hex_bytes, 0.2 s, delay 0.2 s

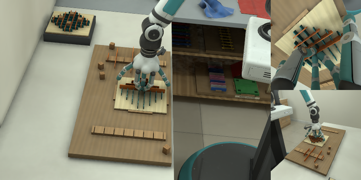R 103 1004 1275, -5 100 -2, -6 -2 -100, 6, tips 0 -10 146, 98 -32 141, 7 8 147, -9 8 147, -94 -30 142. Camera 1068, 5 63 78, 100 -7 0

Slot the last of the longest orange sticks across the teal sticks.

800800800800800800F0E8008008008597E47B580080080080F80B7F57A07E87C0
